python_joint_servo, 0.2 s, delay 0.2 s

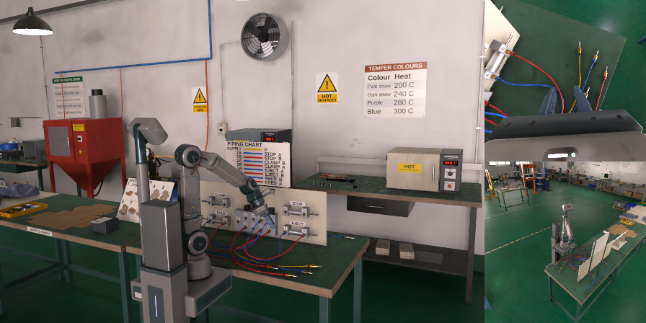R joints 28 -7 -1 133 -31 32 58, 376 -237 1015, 24 -44 -87, -88 -47 -1, 34. Torso joints 455. Base. Camera -1316 -1062 1625, 85 50 -16, 50 -87 -3
arm.servo_j([0.480, -0.114, -0.009, 2.325, -0.548, 0.552, 1.005])
arm.gripper.move(0.034)
torso.move(0.455)
base.move(0.000, 0.000, 0.000)

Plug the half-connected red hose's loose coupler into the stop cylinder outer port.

arm.servo_j([0.609, -0.035, -0.126, 2.324, -0.630, 0.479, 1.080])
